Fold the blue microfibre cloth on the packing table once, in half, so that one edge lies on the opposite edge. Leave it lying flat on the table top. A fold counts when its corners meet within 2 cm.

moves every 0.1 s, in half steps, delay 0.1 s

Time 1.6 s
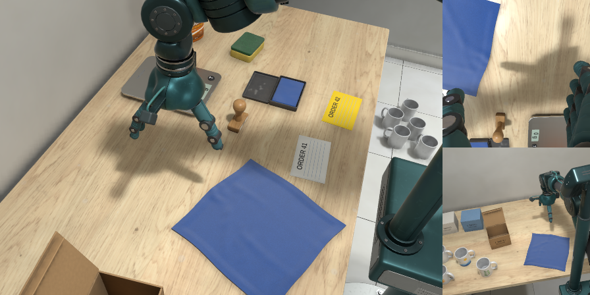C549 R486638380500600500406500535126t500424645i535574647m512574647r488574647l465574647

hold
R515506496499502497500t500503500i500496500m500496500r500496500l500496500
R538516490497504492500t500507500i500493500m500493500r500493500l500493500
R558526481494506488500t500510500i500490500m500490500r500490500l500490500
R571536477495508487500t500510500i500490500m500490500r500490500l500490500
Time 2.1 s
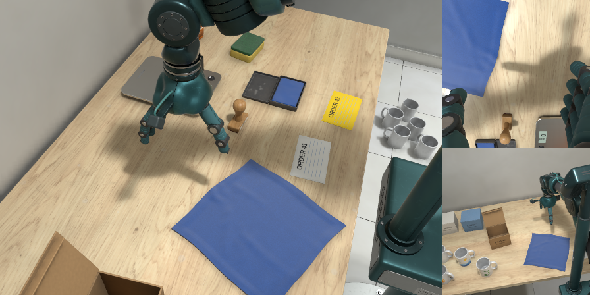C549 R491640379504600499407504537121t500429645i535568647m512568647r488568647l465568647

R576540477495508487500t500509499i500496499m500496499r500496499l500496499
R578544478493508488500i500496499m500496499r500496499l500496499
R575546478493508488500t500499500i500501500m500501500r500501500l500501500
R572548479494506488500t500504502i500496501m500496501r500496501l500496501
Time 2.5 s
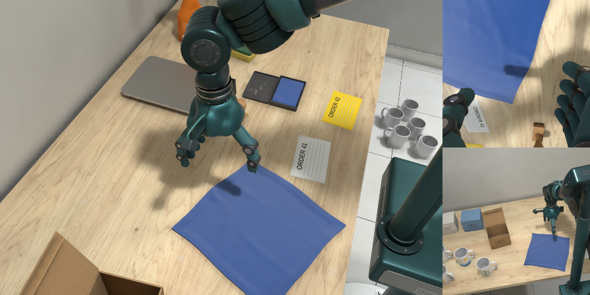C549 R508649374513599494410514542104t500438645i535560646m512560646r488560646l465560646

R562546483494506488500t500498499i500498500m500498500r500498500l500498500
R549538486495508491500t500502499
R531526491496506494500t500506500i500499500m500499500r500499500l500499500
Rt500518501i500494501m500494501r500494501l500494501
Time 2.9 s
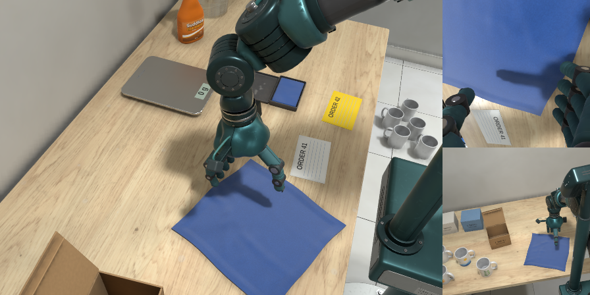C549 R521658370519598490414522546102t500438645i535558647m512558647r488558647l465558647

Rt500501499i500500499m500500499r500500499l500500499
Rt500505500i500497500m500497500r500497500l500497500
Rt500494499i500501500m500501500r500501500l500501500
R494500495499508497500t500499499i500497500m500497500r500497500l500497500
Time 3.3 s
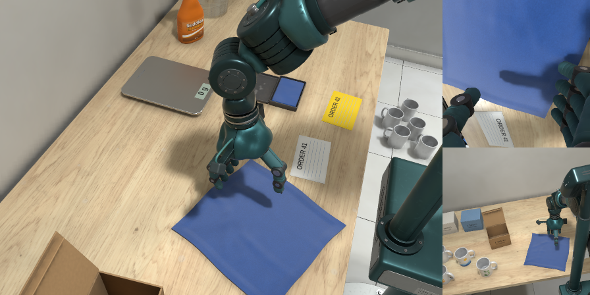C549 R521659370520597489414523546093t500445645i535556647m512556647r488556647l465556647

R483500485498522495500t500502499i500494500m500494500r500494500l500494500
R473500478496530494500t500507499i500490500m500490500r500490500l500490500
R469498472495532493500t500510500i500489500m500489500r500489500l500489500
R466500470492532494500t500509500i500495500m500495500r500495500l500495500
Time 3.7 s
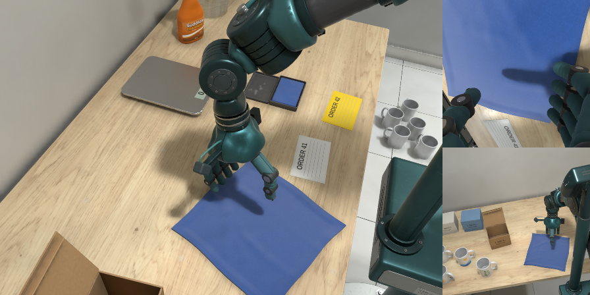C549 R517659366521596484424527559084t500446644i535549647m512549647r488549647l465549647

R465502467492532494500t500508500i500495500m500495500r500495500l500495500
R465506467492534494500t500499500i500499500m500499500r500499500l500499500
R463506466492534494500t500509500i500494500m500494500r500494500l500494500
R463510466491532496500t500499500i500498500m500498500r500498500l500498500
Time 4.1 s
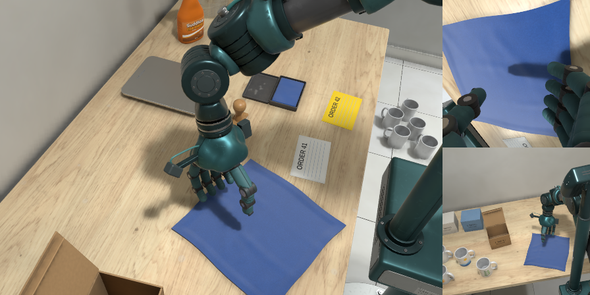C549 R510659359521594474442534574074t500452645i535544647m512544647r488544647l465544647

R463510466491532496500t500502500i500499500m500499500r500499500l500499500
R467512468491532496500t500504500i500499500m500499500r500499500l500499500
R469512472490534497500t500502500i500501500m500501500r500501500l500501500
R480508481492524498500
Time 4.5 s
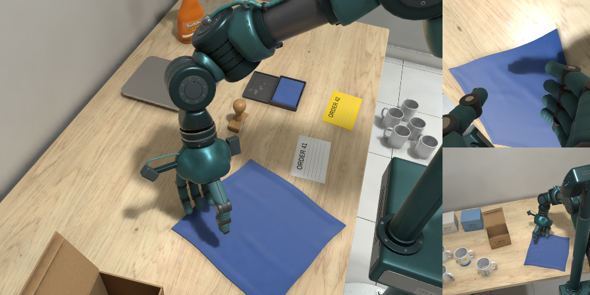C549 R502662352517592464463540584068t500455645i535541647m512541647r488541647l465541647

R493502492
R498500499
R499500502500502500500
hold
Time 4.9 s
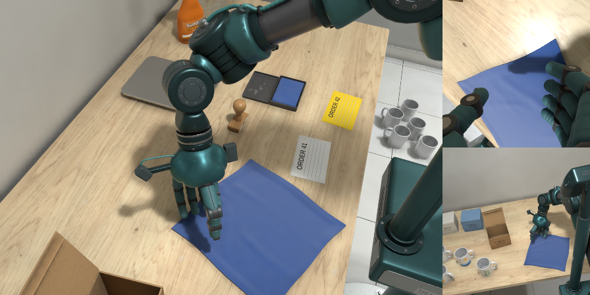C549 R500662350515591460469542585068t500455645i535542647m512542647r488542647l465542647

hold
R504510497
R509524495497500501500
R511528496
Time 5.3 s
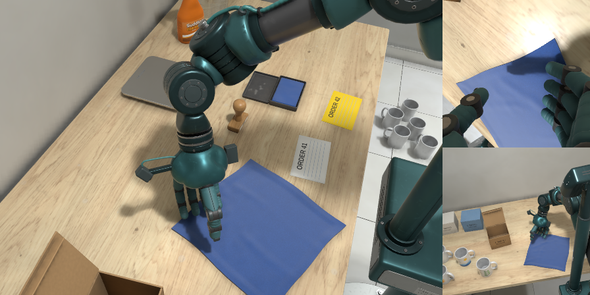C549 R500664350514590460470543585068t500455645i535542647m512542647r488542647l465542647

R505522498498500499500
R501516498
R500512500
R500508500
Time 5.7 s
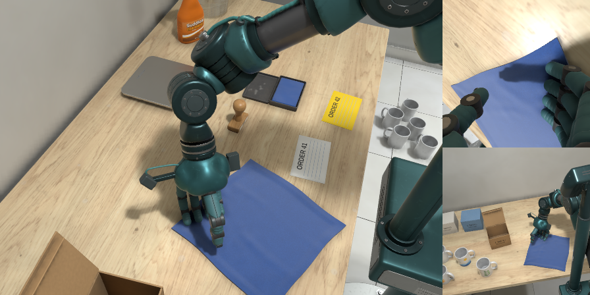C549 R501668349515590459470544585068t500455645i535541647m512542647r488541647l465541647

hold
hold
R496506505500502500500i500502500r500502500l500502500
R488504510500506500500m500502500
R478504518500512500500
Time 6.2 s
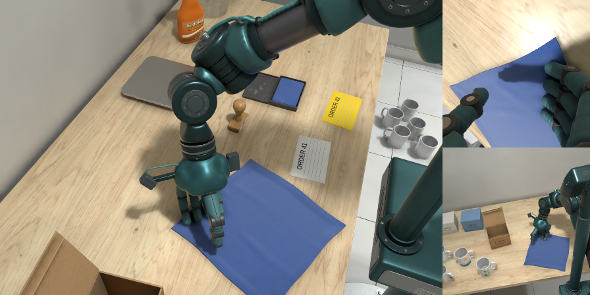C549 R501668350514590460471543585067t500455645i535540646m512540646r488540646l465540646

R470506525502518501500i500503500m500503500r500503500l500503500
R466506533504520502500
R466506534504522502500i500504500m500504500r500504500l500504500
R464506538504524500500
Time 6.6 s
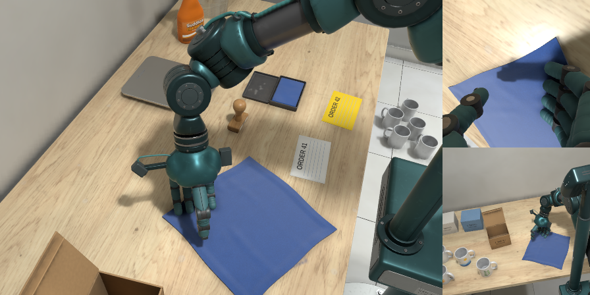C549 R495668355509591460480541589067t500455645i535540646m512540646r488540646l465540646

R466506539504522500500
R467506540504522500500i500504501l500504501
R469506541504522502500m500504501
R472506540504522502500r500503501
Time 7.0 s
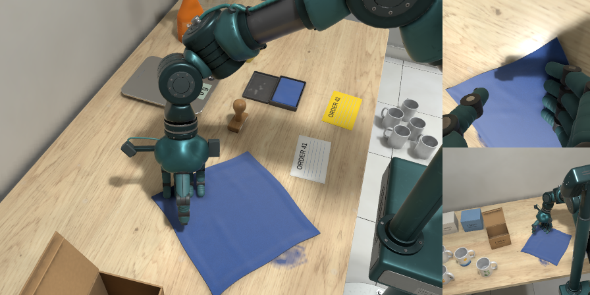C549 R488668363502593463496537593068t500455645i535542646m512541646r488542646l465542646

R475506539504520500500r500503501
R479508534503516499500
R484508528502514501500
Ri500503500
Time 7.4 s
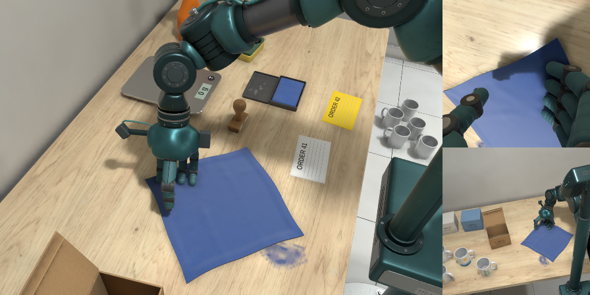C549 R482669371497594466509535593069t500455645i535542647m512542647r488542647l465542647

R497508505
Rm500502500l500503500
hold
R500506500498500499500i500502500
R499506502l500503500
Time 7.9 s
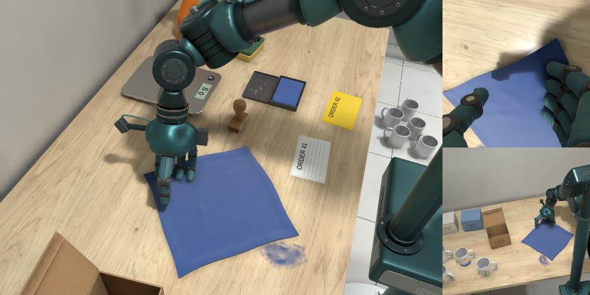C549 R481669373495594467512534593069t500455645i535543647m512542647r488542647l465542647

R496506509500504500500r500502500
R491508518503510499500
R488508530504516500500
R486508542505520498500m500502500l500502500
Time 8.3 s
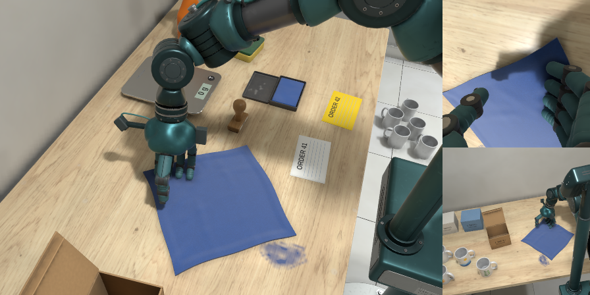C549 R480669374495595468515532593069t500455645i535542647m512542647r488542647l465542647

R486508551508524497500i500502500
R489508555510528498500
R495510556510530498500
R500510555509530495500r500502500
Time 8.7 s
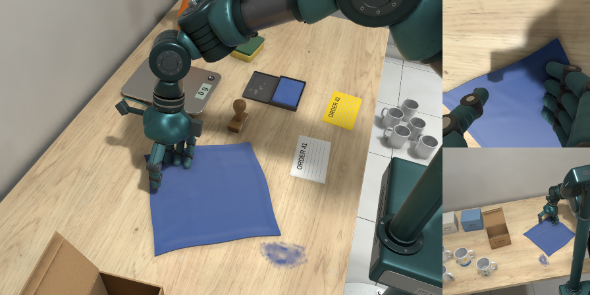C549 R477669384491596475532526591069t500455645i535542647m512542647r488542647l465542647

R507510554509532495500
R514510553509532495500m500502500
R519510552510532494500
R524508547507532495500i500502500
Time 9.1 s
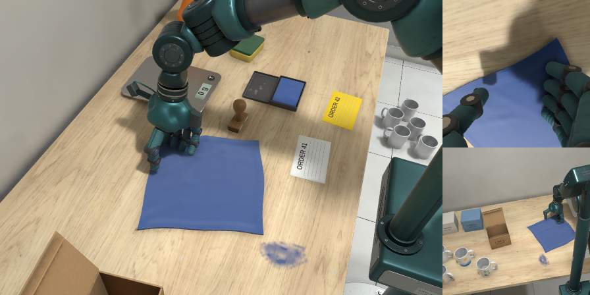C549 R478670396490598484552519583068t500455645i535542647m512542647r488542647l465542647

R526508539504528495500
R521508530504522495500
R514508518504512497500
hold
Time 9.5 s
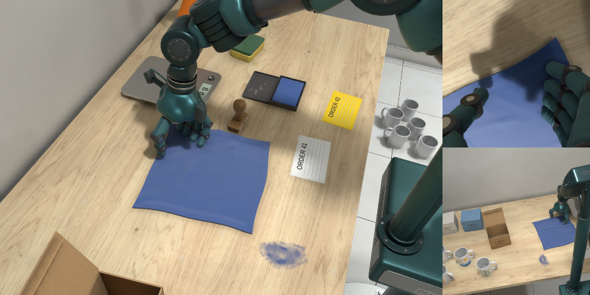C549 R483671404491599491569513572069t500455645i535542646m512542647r488542647l465542647

hold
hold
R500496500502500496500l500502500
R504484500504496495500
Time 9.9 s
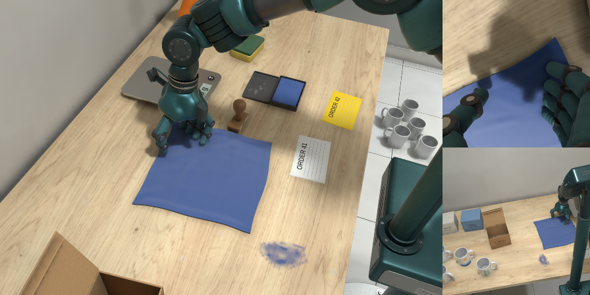C549 R483671405492599492570511571069t500455645i535542646m512542647r488542647l465542647

R526474493504486495500i500501500r500501500l500501500
R554470484505478494500i500499500m500499500r500499500l500499500
R578474478507474495500
R594480476506474496500
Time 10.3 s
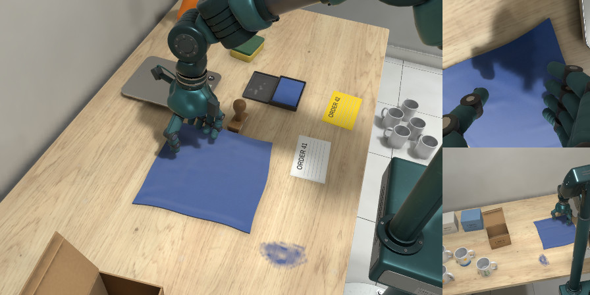C549 R491666403497600496561506579070t500455645i535543647m512543647r488543647l465543647

R602486478506474496500i500499500r500499500l500499500
R603492481507472495500
R602498492504472495500
R600502504501474498500
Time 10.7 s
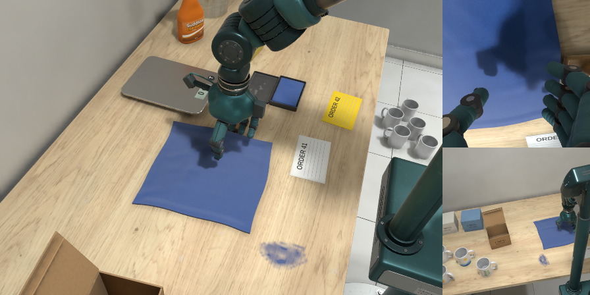C549 R513663399499600500544500590069t500455645i535542647m512543647r488543647l465543647

R583504518501474498500
R557506521501476498500
R531504515498484499500
hold
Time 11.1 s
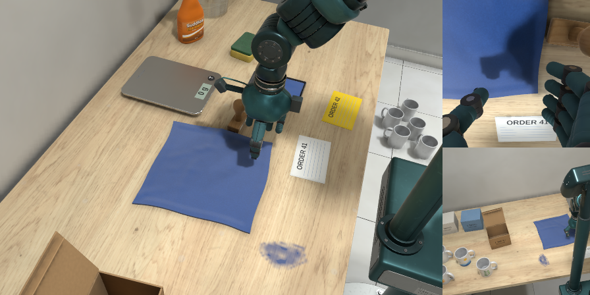C549 R529664403500600500527500596069t500455645i535542647m512543647r488542647l465543647

hold
hold
R503516504
R505530507
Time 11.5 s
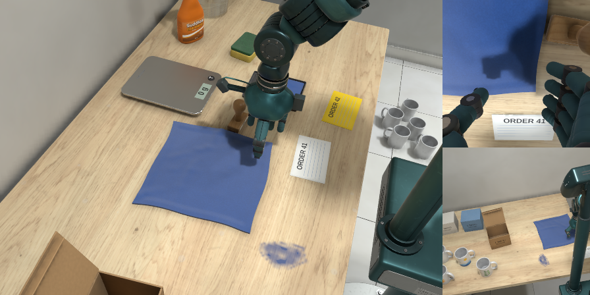C549 R529664403500600500526500597069t500455645i535542647m512543647r488542647l465543647

R505534509
R505532507
R505528504
R502520501
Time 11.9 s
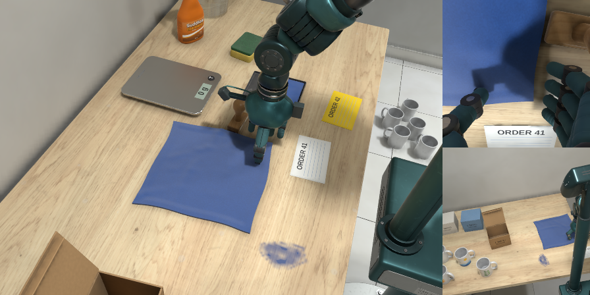C549 R531672405500600499526501597069t500455645i535542647m512543647r488542647l465543647

R500512500
hold
Rt500501500
hold
Rt500502500i500498500m500498500r500498500l500498500
R499508497i500499500m500499500r500499500l500499500
R498506495t500510499i500496500m500496500r500496500l500496500
R498506495t500519498i500493500m500492500r500492500l500492500
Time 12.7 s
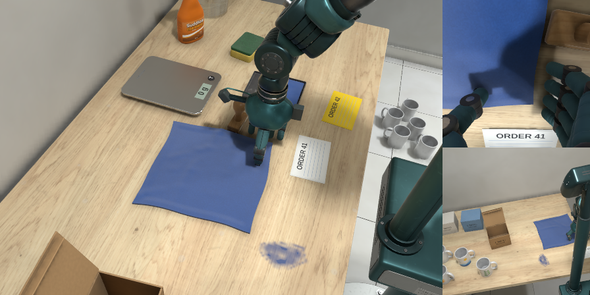C549 R531673405500600499526501597069t500455644i535542647m512542647r488542647l465542646

R498506495t500522496i500491499m500490499r500490499l500491499
R499506493t500526494i500488499m500488499r500487499l500488499
R499506493t500526492i500486498m500486498r500485498l500486498
R499504493t500519495i500488499m500488499r500487499l500487499
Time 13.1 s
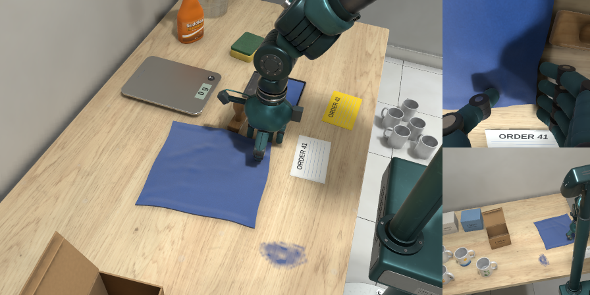C549 R530673403500600499526501597043t500473642i535533646m512533646r488534646l465534646

R499504493t500509498i500491499m500491499
R498502495t500500502i500495500m500495500r500495500
R498502495t500496504i500497501m500497501r500497501l500497501
R498502495500500500500t500494504i500500501m500500501r500499501l500500501
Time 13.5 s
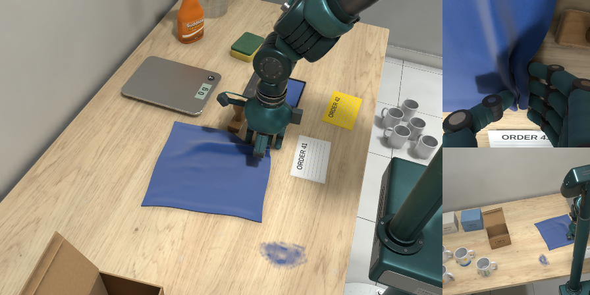C549 R530673402500600500526500597016t500488638i535522645m512522645r488522645l465521645

R499502493t500491504i500501501m500501501r500501501l500501501
R499504493t500489504i500502501m500502501r500502501l500503501
R499504493t500493503i500500501m500500501r500500501l500500501
R499504493t500497502i500501500m500501500r500501500l500501500
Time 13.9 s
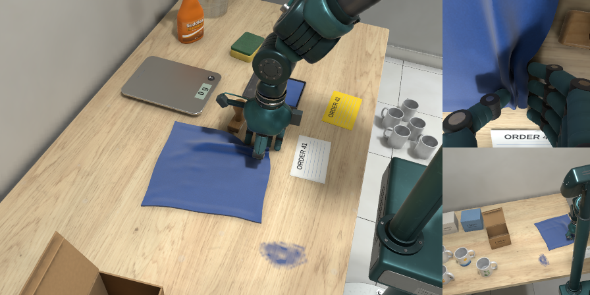C549 R529673401500600500526500597021t500483642i535522646m512522646r488522646l465522646

R499506493t500503501i500498500m500498500r500498500l500498500
R499506493t500512496i500494498m500495498r500494498l500494498
R499504493t500520491i500490497m500490497r500490497l500490497
R498504495t500521490i500489497m500490497r500489497l500490497
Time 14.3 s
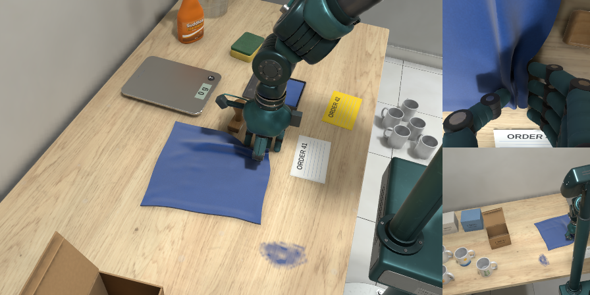C549 R529673400500600500526500597019t500484642i535521646m512521646r488521646l465521646

R498502495m500491498r500491498l500492498
R498502495t500513494i500494499m500491498r500490498l500495499
R499502493m500490498l500496500
R499502493t500511495r500488497l500497500
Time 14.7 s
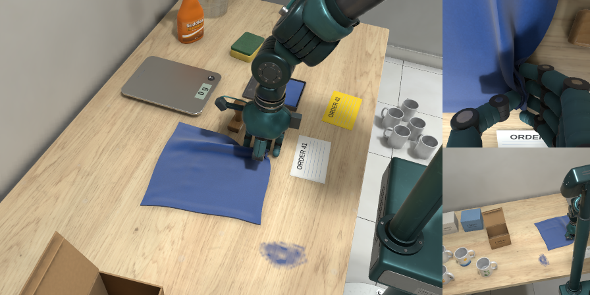C549 R529673399500600500526500597004t500496637i535511643m512518645r488519645l465510643

R499504493i500497500m500489497l500497500
R498504495t500512495r500487497
R498504495t500512494m500488497l500498500
Rt500513494i500498500
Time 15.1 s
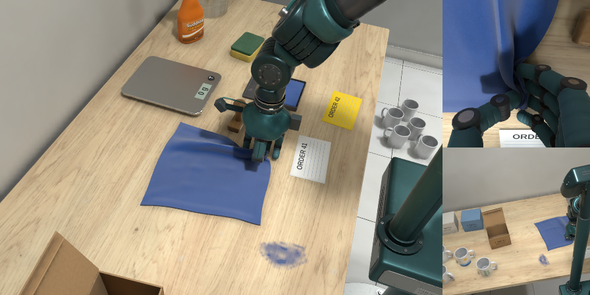C549 R529673398500600500526500597004t500496638i535508643m512518646r488519646l465507643

R500504496t500513493i500497499m500487496r500485496l500498500
hold
Rt500513493m500486496
Rl500499500
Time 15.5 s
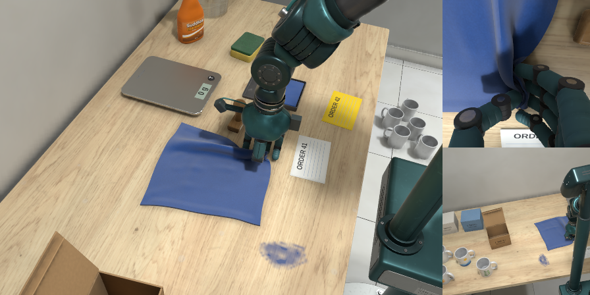C549 R529673397500600500526500597003t500497639i535506643m512518647r488519647l465505643

R499502497
R499488493500498500500t500514492i500498499r500484495
R498468486497496501500l500499500
R494454475494494504500m500485495
R492454465489494504500i500498500
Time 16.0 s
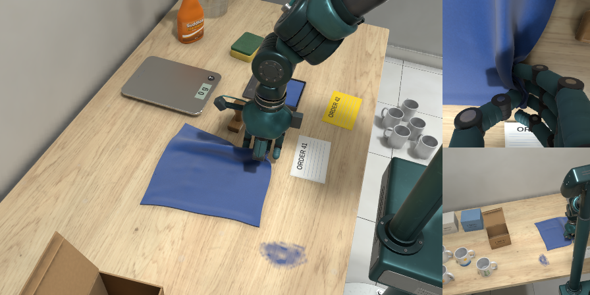C549 R528668395499600499524501597003t500497639i535505643m512518647r488518647l465504643

R490472453485494504500
R490494448485494504500t500515491
R490512455489494504500r500484495l500499499
R492518470495494502500
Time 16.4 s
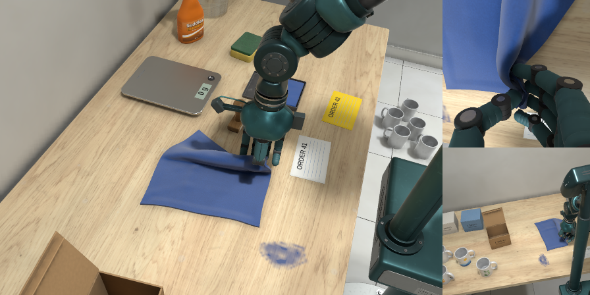C549 R526664385497599490520510598003t500497640i535504643m512517647r488518647l465504643

R496514485
hold
R500500500499500502500
R500500500
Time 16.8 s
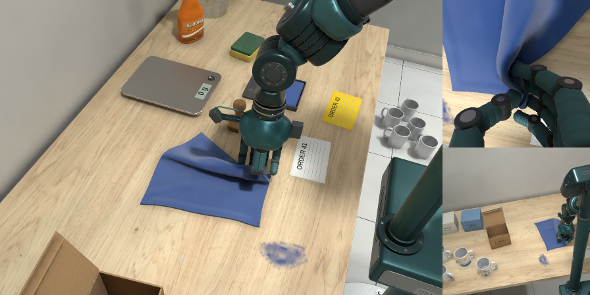C549 R525666382497599489518512598003t500497640i535504643m512517647r488517647l465503642

hold
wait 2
R498504486496500500500
R497508474493502501500
R497510470493504501500
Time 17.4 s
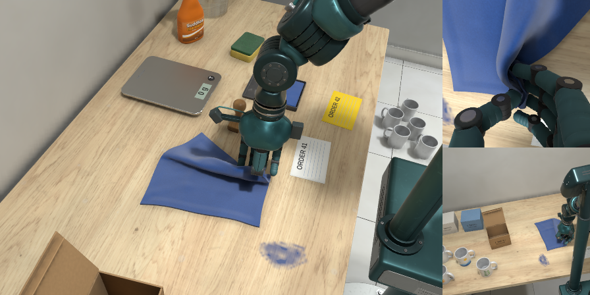C549 R525667381496599487518513598003t500497640i535504643m512517647r488517647l465503642

R499510470493504501500t500514493r500486495l500501501
R499506479495502502500t500510495i500501500m500488496r500487496l500502501
R499502488t500509496i500502501m500489497r500488496l500503502
R499500493t500504498i500504501m500491497r500490497l500504502
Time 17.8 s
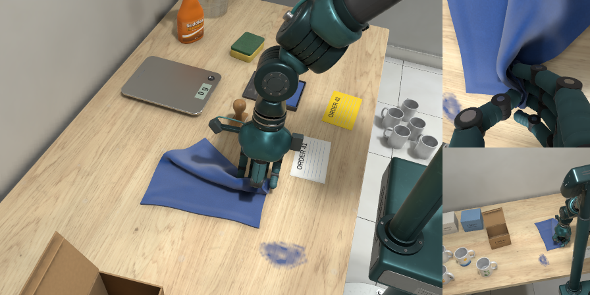C549 R525669375495598483520518596003t500496640i535504643m512517647r488518647l465504643

R498500495497500501500t500495502i500506503m500494499r500493498l500507503
R498500495t500486504i500511503m500499499r500499499l500511503
R498500495497500501500t500481504i500513502m500504499r500503499l500513502
Rt500477503i500513501m500509499r500508499l500514501
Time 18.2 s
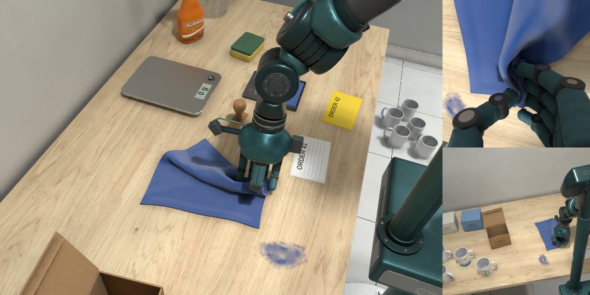C549 R524669374494598482520519596007t500491642i535511646m512516647r488517648l465510646

Rt500477500i500513500m500512499r500512499l500513500
Rt500484500i500512500m500512500r500512500l500513500
Rt500488499i500513500m500511500r500511500l500512500
Rt500492500i500510500m500509500r500509500l500510500
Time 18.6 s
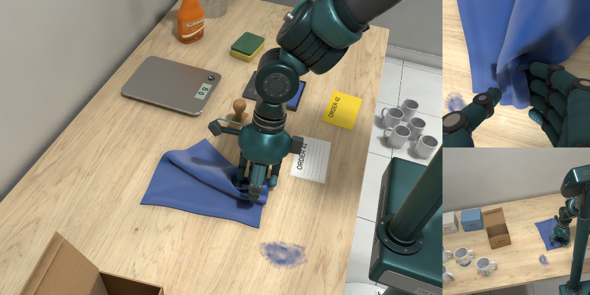C549 R524668373494598481520520596039t500470644i535526646m512527646r488527646l465526647

Ri500507500m500506500
hold
Ri500503500
hold
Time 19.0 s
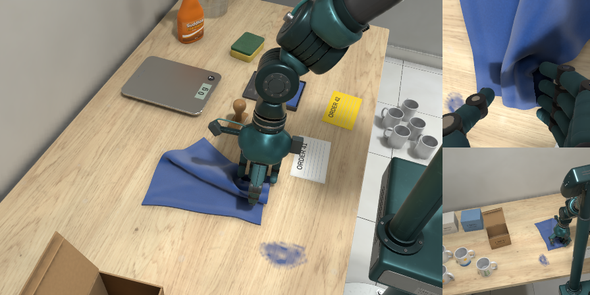C549 R524668373494598481520520596055t500463644i535535646m512536646r488536646l465535646

R499496497i500503500
R500488496495500502500
R497476496492500503500i500501500
R494460504492500503500i500499500
R483452516
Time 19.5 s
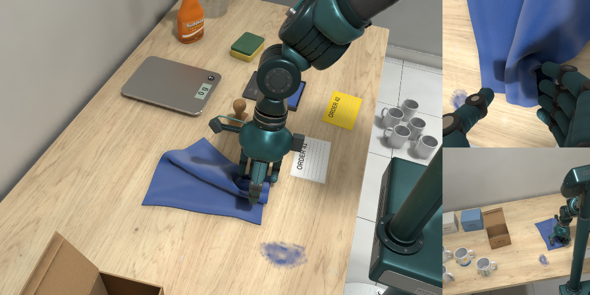C549 R524666372493597478520523595055t500462644i535537646m512536646r488536646l465536646

R469458541505500498500
R454472558514500494500
R446488561519500494500
R444502562518500495500
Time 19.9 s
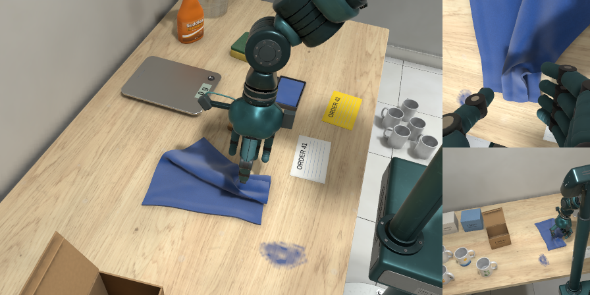C549 R518657380494598481520520596055t500462644i535536646m512536646r488536646l465536646

R444510562518500495500
R444516560519500494500
R445526558518500495500
R451534552512500497500
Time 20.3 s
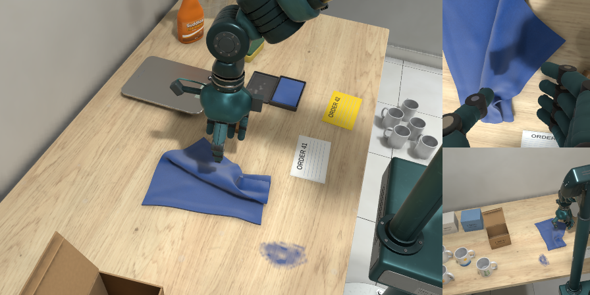C549 R506659394499600494520506598056t500462644i535536646m512536646r488536646l465536646

R463534540507500499500
R475526528
R489514513
hold
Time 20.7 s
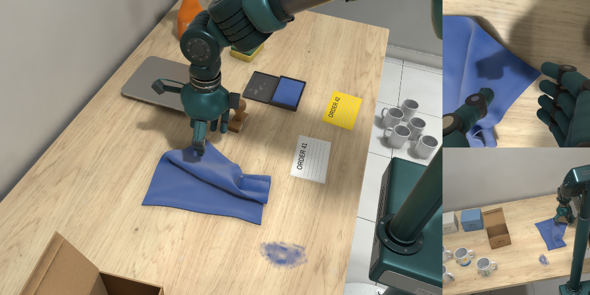C549 R497665403500600500520500598056t500462644i535536646m512536646r488536646l465536646

hold
hold
R499510506500492500500
R501522512500486500500
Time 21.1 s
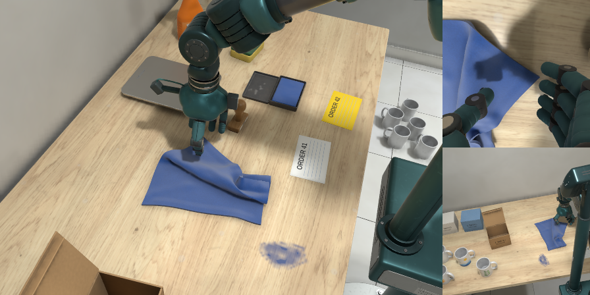C549 R497666403500600500520500598056t500462644i535536646m512536646r488536646l465536646

R502528514500484500500
R502526514500484500500
R500524509
R499518502t500502500i500498500m500498500r500498500l500498500
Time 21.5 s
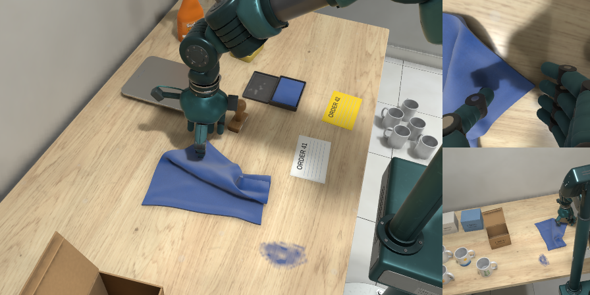C549 R497671406500600500509500600056t500462644i535536646m512536646r488536646l465536646

R501510498t500503500i500499500m500499500r500499500l500499500
R501508498t500508499i500497500m500497500r500497500l500497500
R500508496t500503500
R500506496t500505500i500495500m500495500r500495500l500495500
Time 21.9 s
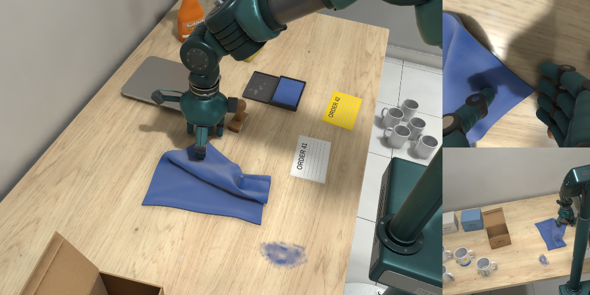C549 R497673406500600499508501600053t500464644i535535646m512535646r488535646l465535647

R500506496i500495500m500495500r500495500l500495500
R501506494t500504500i500495500r500495500l500495500
R501506494t500504500i500495500m500495500r500495500l500495500
R501506494t500504501i500495500m500495500r500495500l500495500
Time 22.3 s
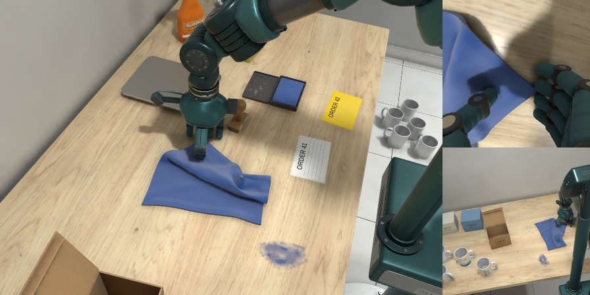C549 R497673405500600499508501600044t500467644i535530646m512530646r488530646l465530647

R499506493t500504501i500495500r500495500l500495500
R499506493i500495500m500496500r500495500l500495500
R501506494t500504501i500495500m500496500r500495500l500495500
R500506496t500504500i500496500m500496500r500495500l500495500
